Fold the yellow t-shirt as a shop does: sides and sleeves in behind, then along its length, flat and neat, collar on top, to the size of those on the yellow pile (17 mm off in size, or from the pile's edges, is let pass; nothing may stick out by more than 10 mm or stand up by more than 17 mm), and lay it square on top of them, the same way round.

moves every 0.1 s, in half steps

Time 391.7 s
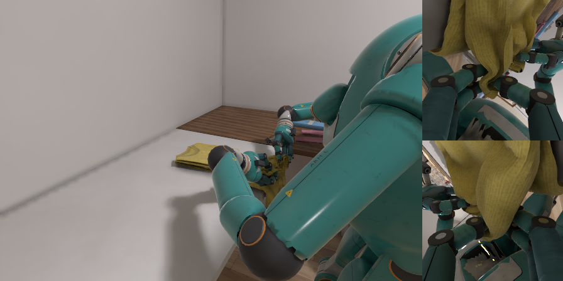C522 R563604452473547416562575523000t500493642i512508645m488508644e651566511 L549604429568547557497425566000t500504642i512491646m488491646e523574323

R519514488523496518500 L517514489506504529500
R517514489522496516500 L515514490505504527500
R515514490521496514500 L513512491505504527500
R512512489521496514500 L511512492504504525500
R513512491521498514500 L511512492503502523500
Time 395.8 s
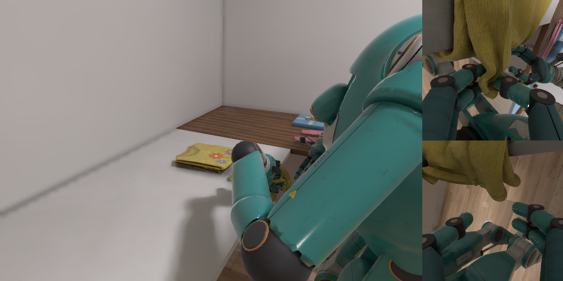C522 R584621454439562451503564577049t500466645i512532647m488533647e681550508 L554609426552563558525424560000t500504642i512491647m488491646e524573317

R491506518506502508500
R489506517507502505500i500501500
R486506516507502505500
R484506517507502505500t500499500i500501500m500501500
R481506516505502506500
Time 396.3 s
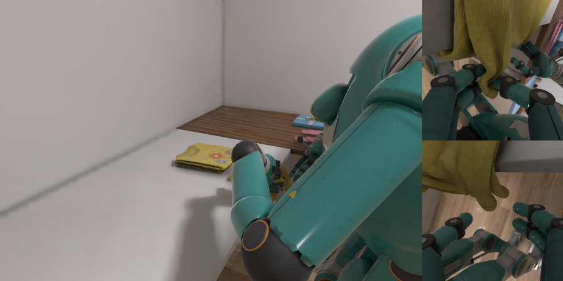C522 R580623459434561457501558581051t500465645i512533647m488533647e681551507 L554609426552563558525424560000t500504642i512491647m488491646e524573317

R482504514505502506500
R490502507
hold
hold
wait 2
R500502500500496509500t500498500i500502500m500502500
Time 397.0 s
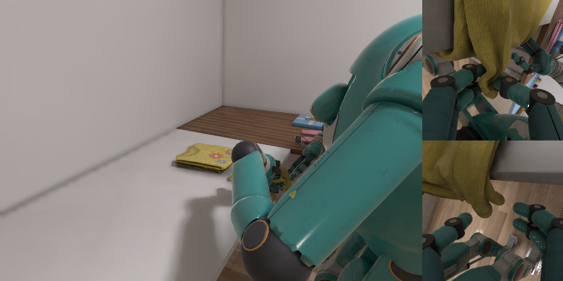C522 R578623461432561458500557582052t500465645i512534647m488534647e680553506 L554609426552563558525424560000t500504642i512491647m488491646e524573317

R500506500499494516500
R498508505500494518500t500497500i500504500m500504500e426452561
R497508508500494518500m500503500
R500506509500494518500i500502500m500502500
R501506506501492520500t500497500i500503500m500503500
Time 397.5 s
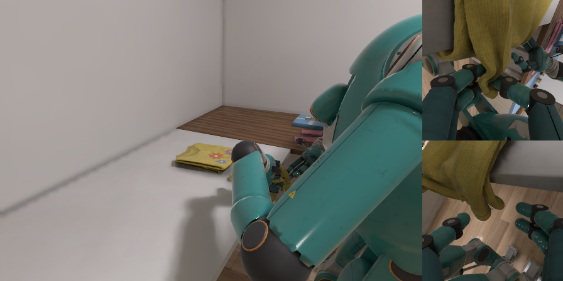C522 R577625462426550455488556582058t500462645i512537647m488537647e664543519 L554609426552563558525424560000t500504642i512491647m488491646e524573317

R501506502500490522500t500498500i500502500m500501500
R496508502500488525500t500496500i500504500m500504500
R495508503501488524500t500498500i500502500m500502500
R492510502502488526500t500495500i500505500m500505500
R492510502503486528500t500498500i500502500m500502500
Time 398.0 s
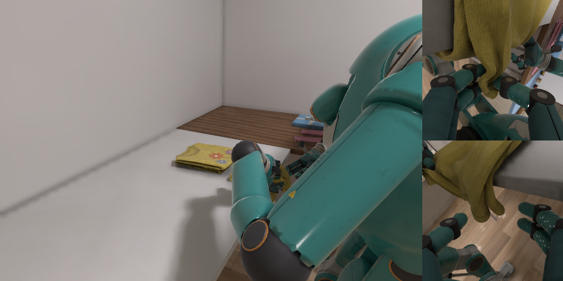C522 R576626463421532447466549580065t500458645i512541647m488540647e657547520 L554609426552563558525424560000t500504642i512491647m488491646e524573317

R488510499502484526500t500495500i500505500m500505500
R500500500500500500500
hold
hold
hold
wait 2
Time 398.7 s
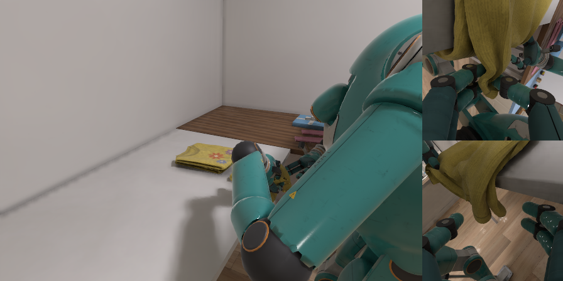C522 R576626462421530446463547580074t500454645i512545647m488545647e657548520 L554609426552563558525424560000t500504642i512491647m488491646e524573317

R495502496500504496500t500498500i500502500m500502500
R490502489501508493500t500496500i500504500m500504500
R485500485505510493500t500495500i500505500m500505500
R488502481506510495500
R486504478t500495500i500505500m500505500
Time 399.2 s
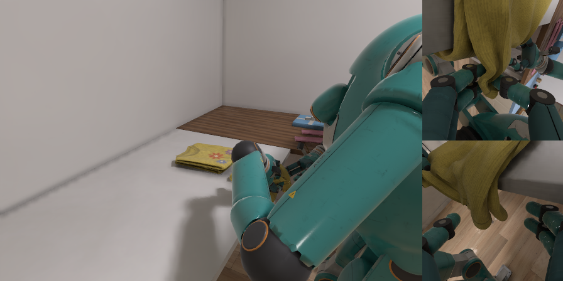C522 R573627459419535453471547584083t500449645i512550647m488550647e660550517 L554609426552563558525424560000t500504642i512491647m488491646e524573317

R484506474503504501500t500497500i500503500m500503500
R481506472505502506500t500494500i500506500m500506500
R483506471505500509500t500498500i500503500m500503500 L500500500
R484506470505498509500t500495500i500505500m500505500
R487504471503498510500t500498500i500502500m500503500
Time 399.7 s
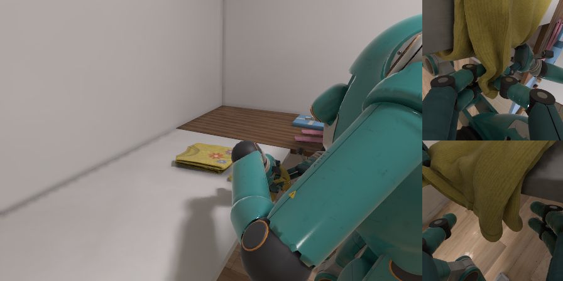C522 R569628451417532454469542585095t500443645i512556647m488556647e662559512 L554609426552563558525424560000t500504642i512491647m488491646e524573317

R488502472502496508500t500497500i500503500m500503500
R490500476500494509500
R492500480499494507500
R494500485498494505500
R497500490
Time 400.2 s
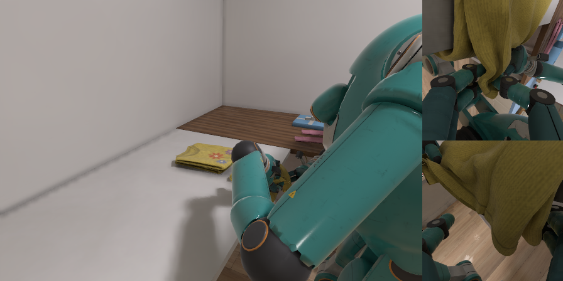C522 R566628446417526450462539584099t500442646i512557647m488557647e658564511 L554609426552563558525424560000t500504642i512491647m488491646e524573317

hold
hold
hold
R506496499498500496500i500499500
R510490497496500493500t500502500i500501500
R512486496494500489500t500506500i500498500m500498500
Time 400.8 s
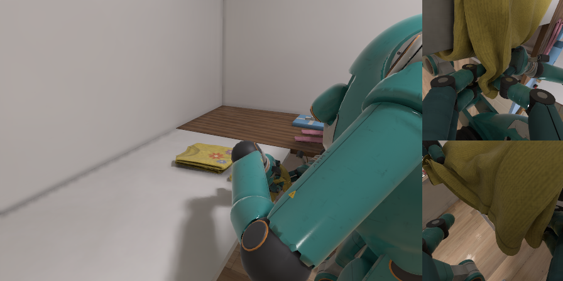C522 R567628445418527449462541583099t500442645i512557647m488557647e659563511 L553609426552563558525424560000t500504642i512491647m488491646e524573317

R512486496493500486500t500503500i500498500
R512484496491498482500t500503500
R512484496488496481500t500508501i500493501m500493501
R509484500487496480500t500499500i500499500m500499500
R509482500484496477500t500506500i500494500m500494500
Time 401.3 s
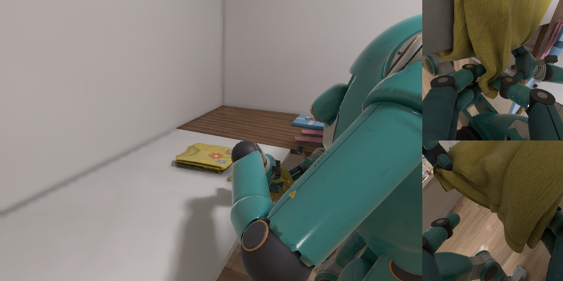C522 R570624444423534446468553578088t500449646i512553647m488554647e659556515 L554609426552563558525424560000t500504642i512491647m488491646e524573317

R507480501482496473500t500498499i500499499m500499499
R507480501482494473500t500502500i500497500m500497500
R506478503480494474500t500511500i500491500m500491500
R505478504479496473500t500503500i500496500m500496500
R503480505479496473500t500499500i500500499m500501500
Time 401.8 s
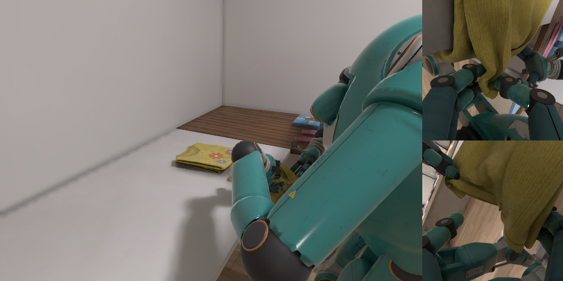C522 R572618444435541436480572566076t500454646i512547647m488547647e646543523 L554609426552563558525424560000t500504642i512491647m488491646e524573317

R501480506478496475500t500501500i500497500m500497500
R497480508478496475500t500499500i500498500m500498500
R497480508478496475500t500503500i500495500m500496500
R497482508481496476500t500501500i500498500m500499500
R497484508482498478500t500507500i500494500m500495500
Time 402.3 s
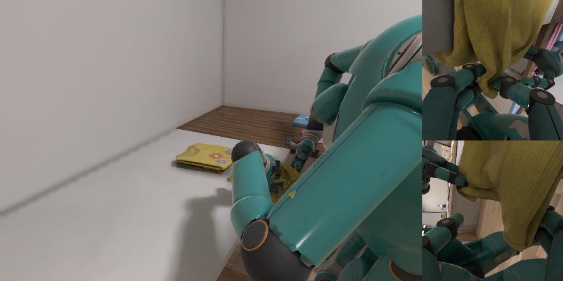C522 R573612447448541425499588548073t500454646i512544647m488545647e631530527 L554609426552563558525424560000t500504642i512491647m488491646e524573317

R495486507483498480500t500501500i500498500m500497500
R492488506485498481500t500501500i500497500
R492490506487498484500t500508499i500492499m500492499
R494492505489500488500t500503500i500498500m500498500
R497496504494500492500t500508499i500495499m500495499
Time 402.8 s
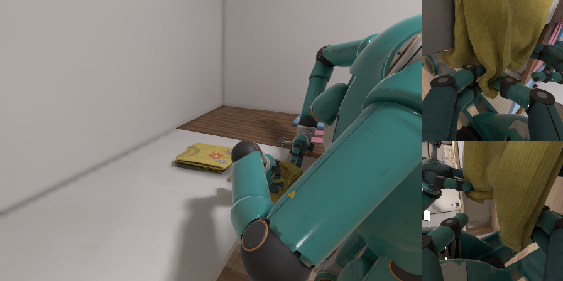C522 R571609448455538419512592536059t500461645i512537646m488538647e622524527 L553609426552563558525424560000t500504642i512491647m488491646e524573317

Rt500497500i500503500m500502500
Ri500503500m500502500
hold
hold
hold
R500504500t500504500i500496500m500496500
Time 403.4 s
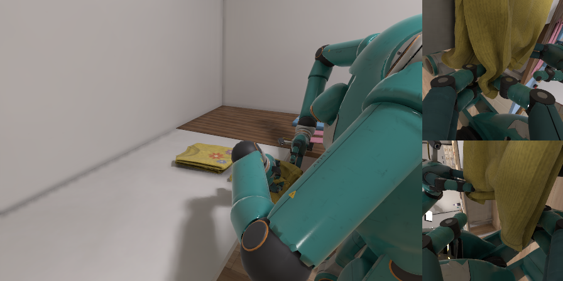C522 R571609448455538419514593535064t500459645i512540646m488540647e621523527 L554609426552563558525424560000t500504642i512491647m488491646e524573317

R499508503498500501500i500497500m500497500
R500512504t500512498i500491499m500491499
R503514505497500499500t500506500i500494500m500494500
R503514505t500512500i500488500m500488500
R504514507497500499500t500510501i500489501m500488501
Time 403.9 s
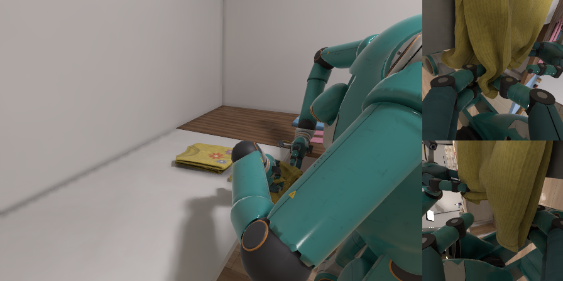C522 R572612449455536418514593534048t500468645i512533646m488533646e620526527 L554609426552563558525424560000t500504642i512491647m488491646e524573317

R503514505497500499500t500511500i500489500m500488500
R503514505497500499500t500511500i500488500m500488500
R500510504497500499500t500506500i500494500m500494500
R500508504t500507498i500494498m500493498
Rt500502500i500497500m500497500
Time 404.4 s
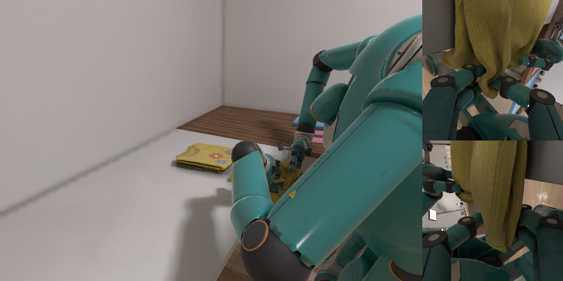C522 R572615451456534417514594531018t500483645i512518646m488518647e619528526 L554609426552563558525424560000t500504642i512491647m488491646e524573317

Rt500503500i500496500m500495500
Rt500502501
R500500500t500503501i500496501m500495500
Rt500504500i500496500m500495500
Rt500505500i500495500m500495500
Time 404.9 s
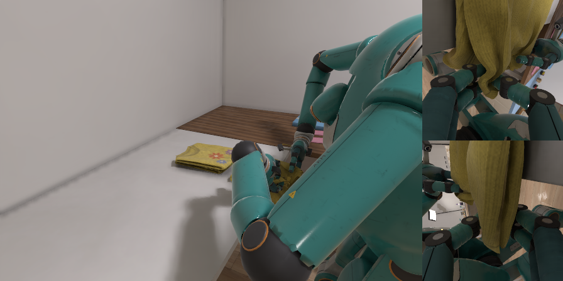C522 R572615451456535417514594531010t500486646i512514647m488513647e619529526 L554609426552563558525424560000t500504642i512491647m488491646e524573317

Rt500505500i500494500m500495500
Rt500505500m500494500
Rt500506499i500494499m500493499
Rt500502499i500493499m500492499
Ri500492499m500491499
Ri500492499m500496498
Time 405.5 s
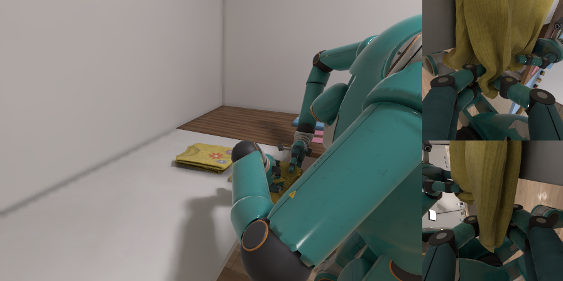C522 R572615451456535417514594531005t500487647i512509648m488508649e619529526 L554609426552563558525424560000t500504642i512491647m488491646e524573317

Ri500491499
Rt500511495i500492496m500490495
Rt500520491i500486493m500483493
Rt500527486i500480489m500477489
Rt500527486i500480489m500477489
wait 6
L501494502504498500500
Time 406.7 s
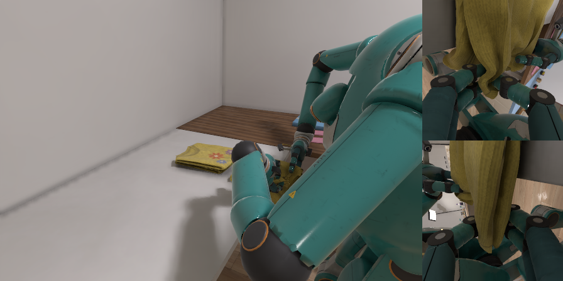C522 R572615451456535417514594531002t500487647i512506648m488506648e619529526 L554609426552563558525424560000t500504642i512491647m488491646e524573317

L502488504509496500500t500488494i500514493m500513494
L503490501512496501500t500503500i500501497m500500498
L501494497513496502500t500509503i500497499m500496500
L501496488513496502500t500520504i500486500m500486501
L501496479513494502500t500513504i500492501m500492501
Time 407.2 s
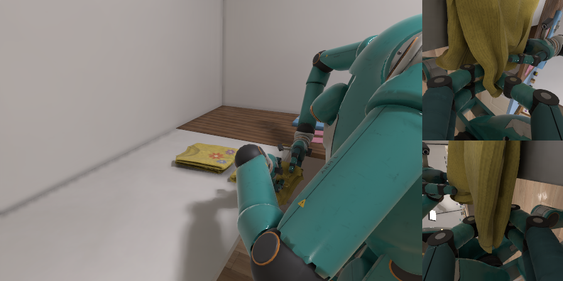C522 R572615451456535417514594531002t500487647i512506648m488506648e619529526 L554606425549557565524419553008t500513644i512488646m488487646e527574312

L501500472515494503500t500515502i500486501m500487501
L501502468516496505500t500504500i500496500m500496500
L499504469517496507500t500509499i500490500m500490500
L500502473518496509500t500502499i500497500m500497500
L500506475519494510500t500510500i500490500m500490500
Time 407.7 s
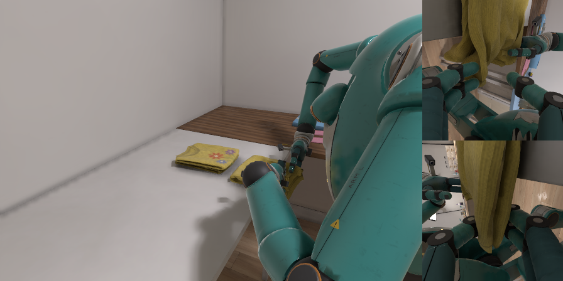C522 R572615451456535417514594531002t500487647i512506648m488506648e619529526 L554606419544550575525413543034t500526645i512475647m488475647e535572299

L500510475523494513500t500503500i500496500m500497500
L501512479522496516500t500511500i500489500m500489500
L500514482521498518500t500503500i500497500m500497500
L500518487522500520500t500510500i500490500m500489500
L499524489521502523500t500503500i500497500m500497500
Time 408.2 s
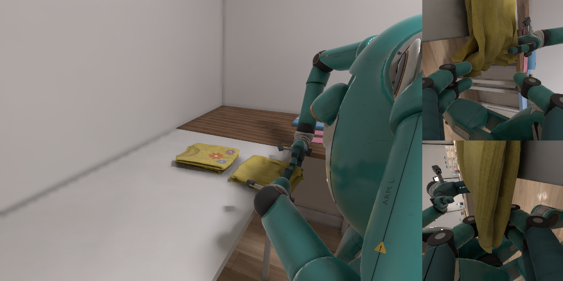C522 R572615451456535417514594531002t500487647i512506648m488506648e619529526 L553609413535540585537411526053t500536645i512466647m488466647e545573290

L499528494521502527500t500511500i500489500m500489500
L502530495521502527500t500503500i500497500m500497500
L503530496520502526500t500511500i500489500m500489500
L502528499517502525500t500503500i500496500m500496500
L502526508515502524500t500511500i500489500m500489500
